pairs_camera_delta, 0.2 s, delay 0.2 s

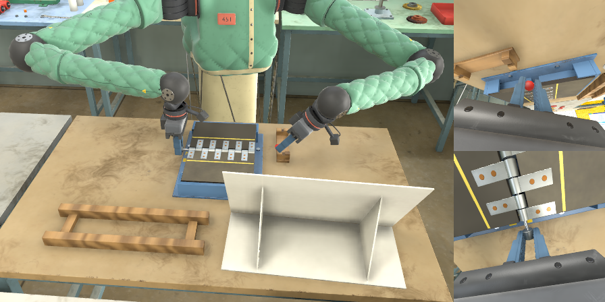R -146 -7 1338, 0 80 59, -9 59 -80, 17. L 163 -14 1296, -59 56 59, -49 33 -81, 17. Base. Camera 839, 0 -80 -60

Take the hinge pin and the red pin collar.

R: position x=+18 y=+0 z=-1 rotation rx=+0.1 ry=-0.1 rz=-0.3 grip=-17 | L: position x=-4 y=-1 z=+5 rotation rx=+13.0 ry=-18.0 rz=+2.5 grip=-17 | base forward=+0 left=+0 turn_left=+0.0
